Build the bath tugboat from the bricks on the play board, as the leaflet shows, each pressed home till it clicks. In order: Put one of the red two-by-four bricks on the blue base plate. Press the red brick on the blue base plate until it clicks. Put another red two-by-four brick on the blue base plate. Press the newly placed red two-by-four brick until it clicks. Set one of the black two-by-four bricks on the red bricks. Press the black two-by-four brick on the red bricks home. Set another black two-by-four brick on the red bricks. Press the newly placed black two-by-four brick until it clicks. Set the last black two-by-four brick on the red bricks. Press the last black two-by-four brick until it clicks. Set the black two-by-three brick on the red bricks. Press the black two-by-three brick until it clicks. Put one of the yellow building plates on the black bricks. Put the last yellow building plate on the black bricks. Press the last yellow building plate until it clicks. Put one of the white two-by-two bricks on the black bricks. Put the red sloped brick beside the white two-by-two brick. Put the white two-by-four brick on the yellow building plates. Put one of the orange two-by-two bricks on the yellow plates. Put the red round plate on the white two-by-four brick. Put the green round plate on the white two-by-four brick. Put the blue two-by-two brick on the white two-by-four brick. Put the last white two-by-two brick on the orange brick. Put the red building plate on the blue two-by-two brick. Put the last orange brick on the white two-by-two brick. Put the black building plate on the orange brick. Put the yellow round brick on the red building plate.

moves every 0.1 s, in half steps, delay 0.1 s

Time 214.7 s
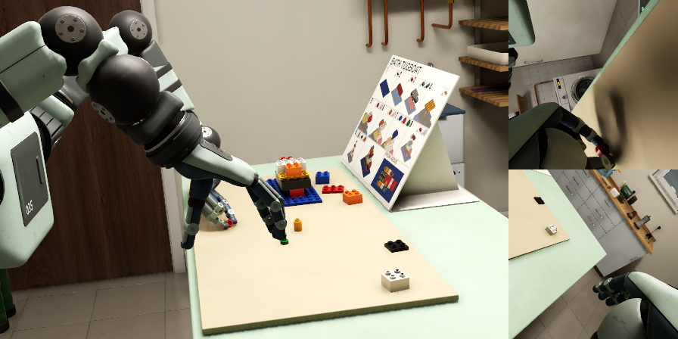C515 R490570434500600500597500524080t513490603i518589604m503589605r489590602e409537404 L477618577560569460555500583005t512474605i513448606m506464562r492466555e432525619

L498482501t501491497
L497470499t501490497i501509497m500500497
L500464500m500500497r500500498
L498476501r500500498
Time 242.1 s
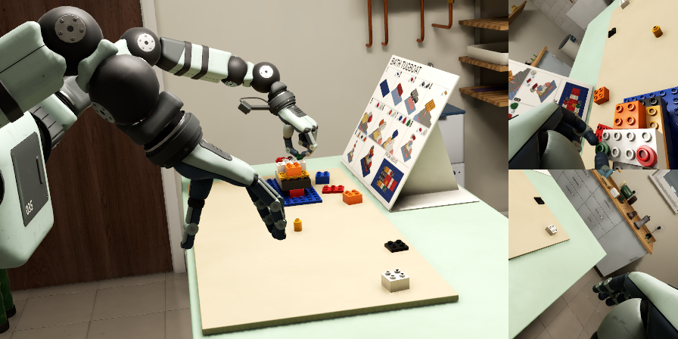C515 R490570434500600500597500524080t513490603i518589604m503589605r489590602e408537404 L518601629500600499420500560005t514475592i516453591m506462552r492464546e435534623

L499508503t502492496i501505498
L498512501
L497514502
L497514502
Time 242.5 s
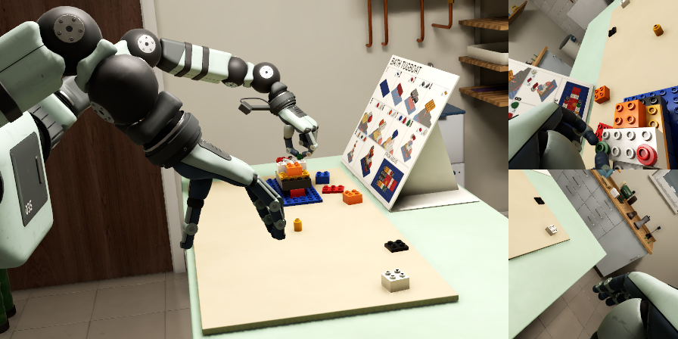C515 R489570434500600500597500524080t513490603i518589604m503589605r489590602e409537404 L518602630500600499420501560005t515475591i516452591m506462552r492464546e436535623

L497514502499500503500
hold
hold
L496508500
L496504500502500499500
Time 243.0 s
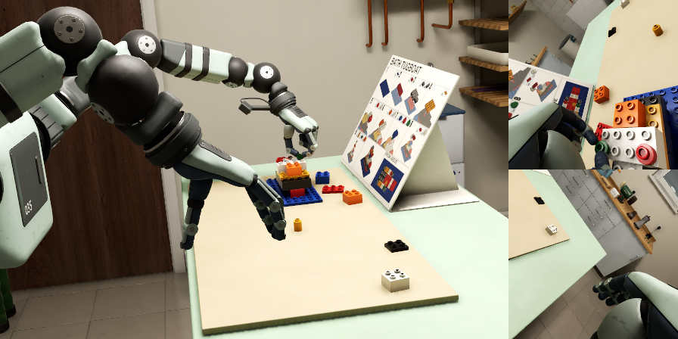C515 R490570434500600500597500524080t513490603i518589604m503589605r489590602e409537404 L518602630500600499420501561005t515475591i516452590m506462552r492464546e436535623

L496500500
L497496499501500502500
L498496501496500509500
L500496500491500517500
